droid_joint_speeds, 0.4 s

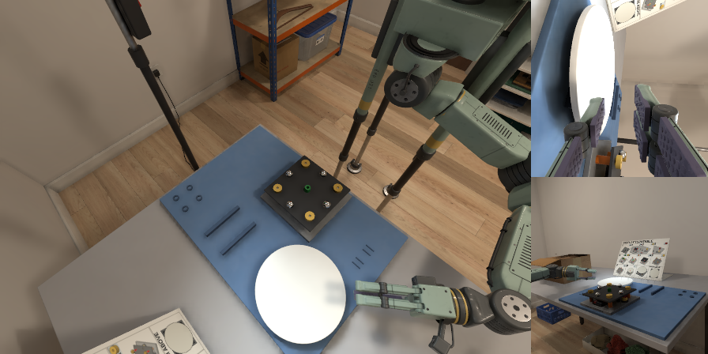R joints -96 76 90 91 25 59 -6, 724 224 89, 60 -79 -16, 10 -13 99, 28. Torso joints 554. Base. Camera 894 138 666, -34 -40 -85, -71 70 -4

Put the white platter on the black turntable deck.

[0.01, -0.03, 0.01, -0.03, 0.00, 0.02, 0.02, 0.77, 0.000, 0.000, 0.000, 0.000]
